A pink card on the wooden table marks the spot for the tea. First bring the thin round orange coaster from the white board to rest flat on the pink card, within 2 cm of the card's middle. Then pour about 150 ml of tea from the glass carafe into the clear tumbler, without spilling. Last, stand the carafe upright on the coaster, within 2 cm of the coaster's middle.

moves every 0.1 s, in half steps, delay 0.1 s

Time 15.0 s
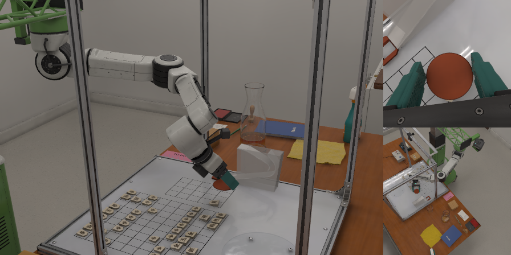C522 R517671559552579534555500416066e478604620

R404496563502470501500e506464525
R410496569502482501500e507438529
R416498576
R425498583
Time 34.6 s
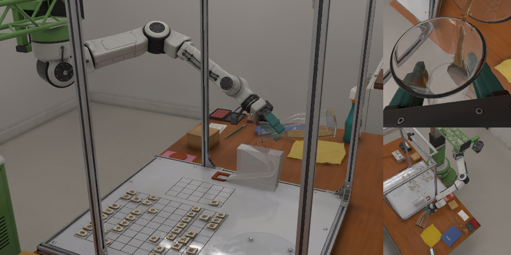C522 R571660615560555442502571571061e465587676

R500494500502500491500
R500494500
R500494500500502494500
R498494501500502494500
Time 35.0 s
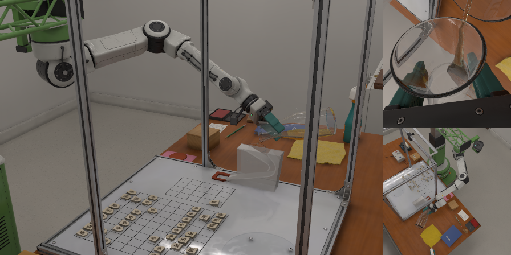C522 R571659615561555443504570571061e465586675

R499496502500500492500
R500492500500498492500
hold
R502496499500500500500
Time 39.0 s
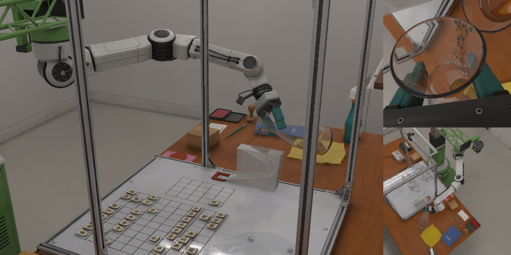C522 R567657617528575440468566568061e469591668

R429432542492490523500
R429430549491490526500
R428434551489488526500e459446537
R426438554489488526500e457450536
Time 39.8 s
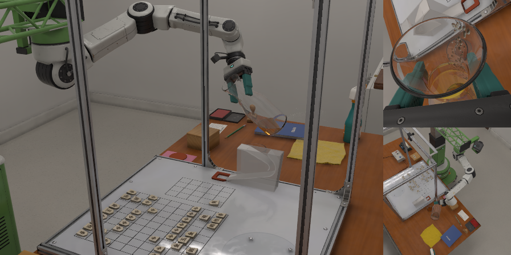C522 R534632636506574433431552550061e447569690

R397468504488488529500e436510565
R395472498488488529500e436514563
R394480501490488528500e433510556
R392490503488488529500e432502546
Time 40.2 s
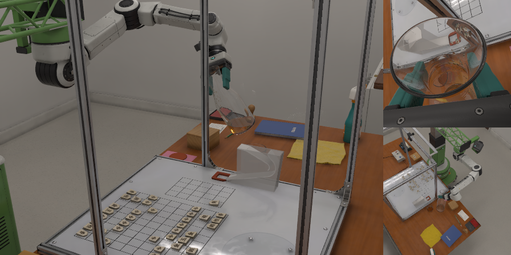C522 R516626637497569428418539541061e436570700

R393500505488488531500e432510544
R396514509488488531500e432526546
R404530514490488528500
R426550518491488526500
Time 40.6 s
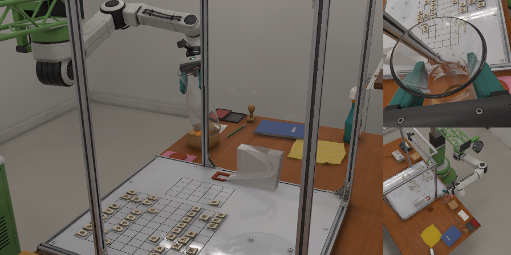C522 R491628639488560421406520529061e418573712

R451560517492490521500
R473560514493494517500
R487550512494496514500
R497536509497496509500e515522500
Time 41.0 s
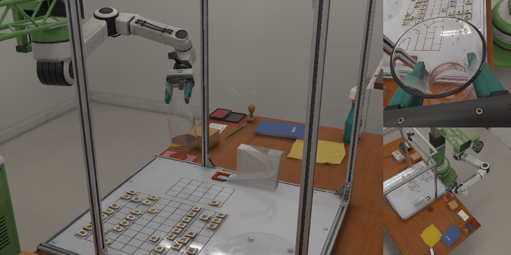C522 R482640642485554417403507522061e414582715

R498524507498496507500e514510498
R499510504e508506500
hold
hold
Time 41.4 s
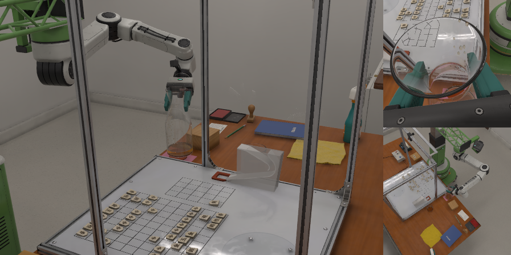C522 R481645643484552416402502520061e415583715

R500496500500500500500
R498496501501500502500
hold
R500498500501500502500
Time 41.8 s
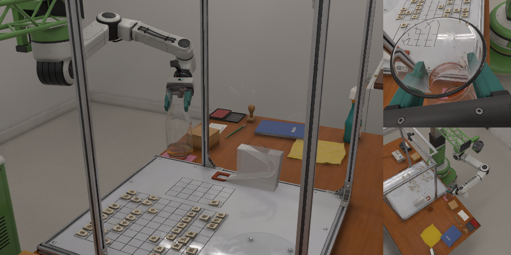C522 R481645643484552416402501520061e415583715

hold
hold
R500496500498500501500
hold
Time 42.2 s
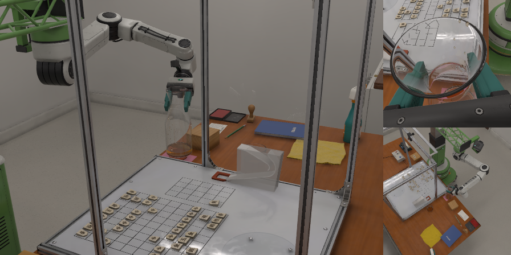C522 R482645643483552416402501520061e416583715

R500500500501500502500
R500506500502500501500
R500508500504500499500
R500508500
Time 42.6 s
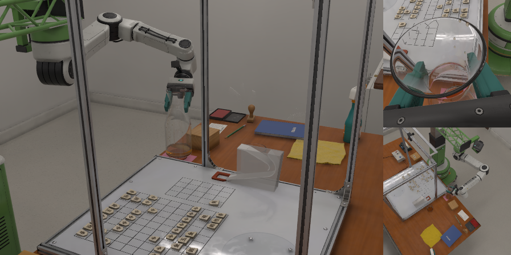C522 R482646643483552416402500520061e416584715

R500504500
R500504500
R500502500
R498502501
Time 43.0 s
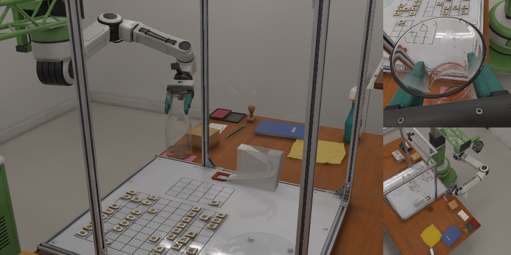C522 R482648643483553417402500520061e416584715

R498502501
R500502500
R500502500
R500496500
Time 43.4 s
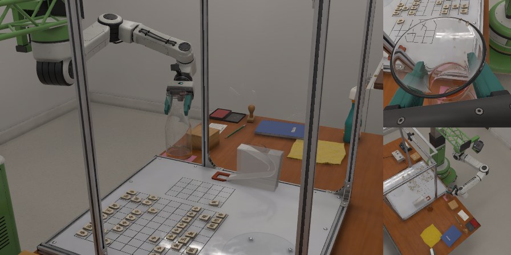C522 R482649643483553417402500520061e417585715

hold
hold
R500498500
hold
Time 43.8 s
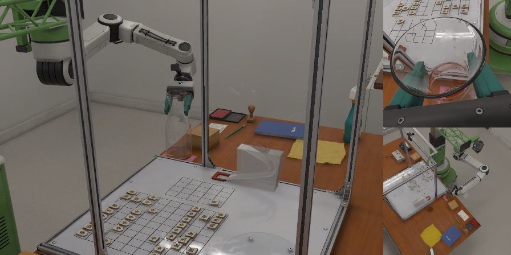C522 R481649643483553417402500520061e416585715

hold
hold
hold
hold
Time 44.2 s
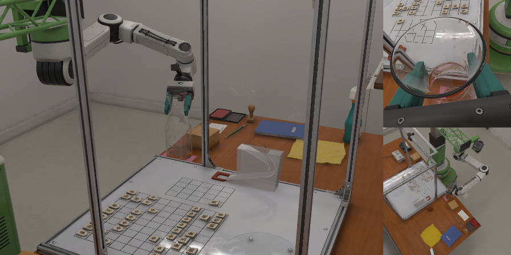C522 R481649643483553417402500520061e416585715

hold
hold
R500498500500500500523
R500500500
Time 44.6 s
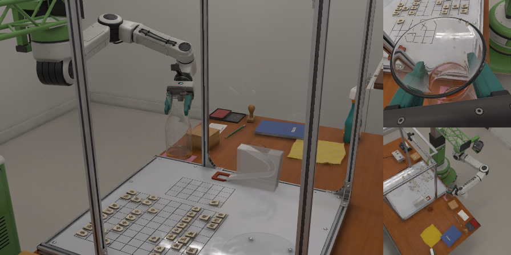C522 R481649643483553417402500520061e416585715

hold
hold
hold
hold
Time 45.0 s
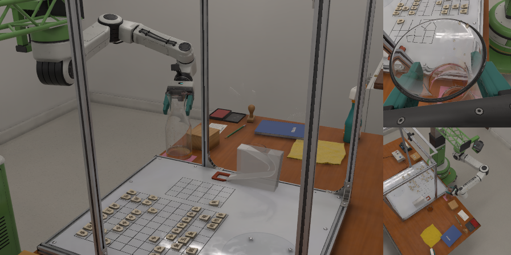C522 R482649643483553417402500520080e416585715

hold
R502498506
R503498518
R507494536
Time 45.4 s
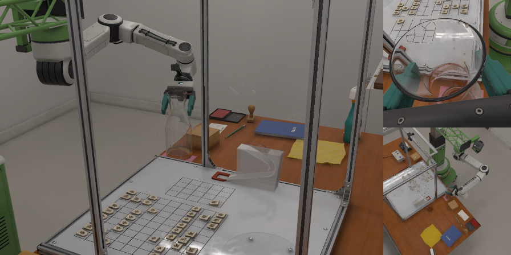C522 R482649644483553417402500520084e416585715

R510492553
R515488569
R518480580e500500500
R518476580e503494497
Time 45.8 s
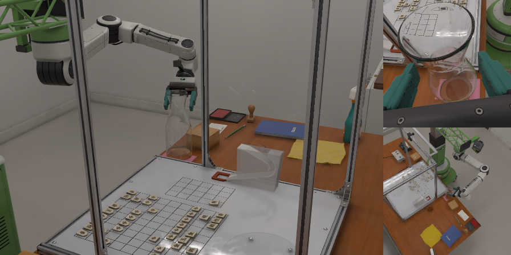C522 R484647656483553417402500520084e415587716

R515476571
R511480555
R508484541
R505490524
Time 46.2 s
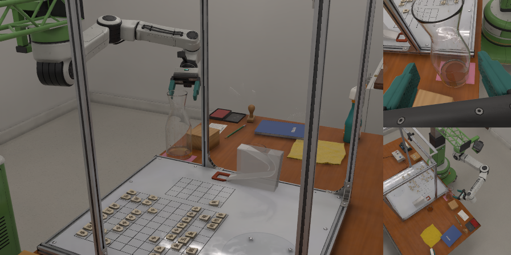C522 R487642670483553417402500520084e416587716

R503496510
hold
hold
hold
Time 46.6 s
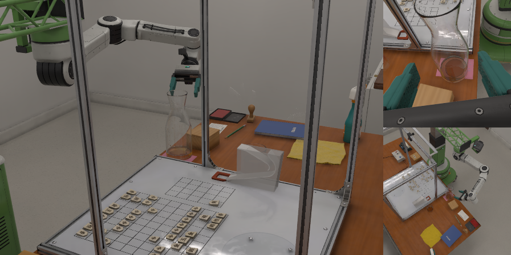C522 R488641673483553417402500520084e416587716

hold
hold
R498498499
hold
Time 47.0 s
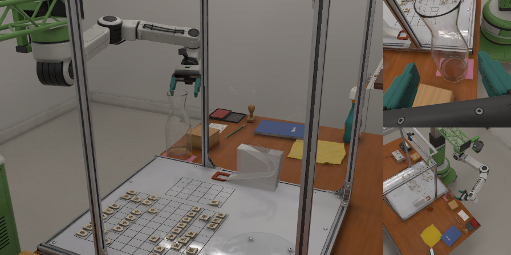C522 R488641672483553417402500520084e416587716

hold
hold
hold
hold
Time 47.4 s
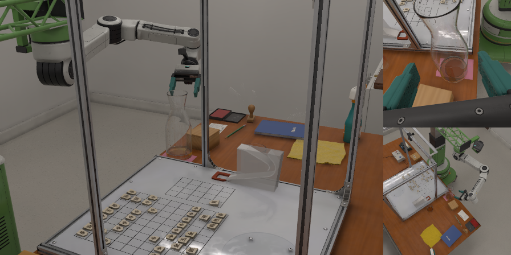C522 R487641672483553417402500520084e416587716

hold
hold
hold
hold
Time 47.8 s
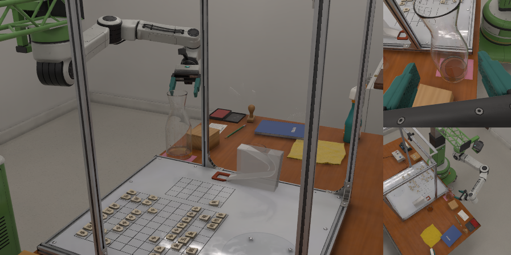C522 R487641672483553417402500520084e416587716

hold
hold
hold
hold
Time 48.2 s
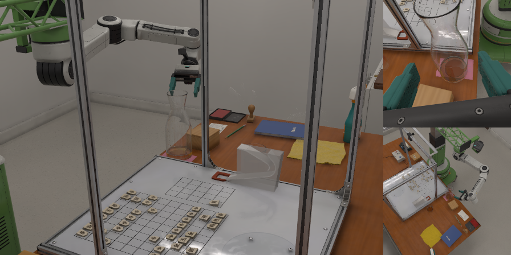C522 R487641672483553417402500520084e416587716

hold
hold
hold
hold
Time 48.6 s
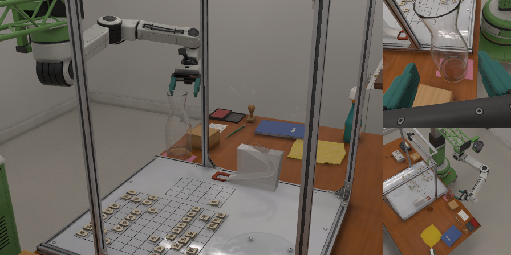C522 R487641672483553417402500520084e416587716

done
